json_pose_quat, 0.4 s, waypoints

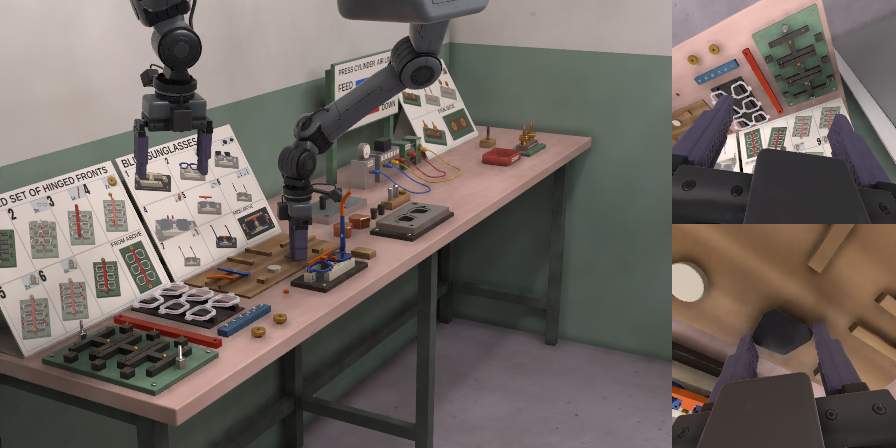R 400 -209 22, 1 0 -100, 70 -72 0, 56. L 249 383 366, 14 -3 -99, 53 84 5, 94. Base. Camera -836 1622 776, 50 -81 -30, -85 -52 -1
{"right": {"position": [0.400, -0.209, 0.022], "rotation": [0.000, 0.927, 0.375, 0.005], "gripper": 0.056}, "left": {"position": [0.249, 0.383, 0.366], "rotation": [0.069, 0.280, 0.958, 0.005], "gripper": 0.094}, "base": [0.000, 0.000, 0.000]}

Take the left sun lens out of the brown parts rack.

{"right": {"position": [0.400, -0.209, 0.029], "rotation": [0.000, 0.928, 0.373, 0.005], "gripper": 0.060}}
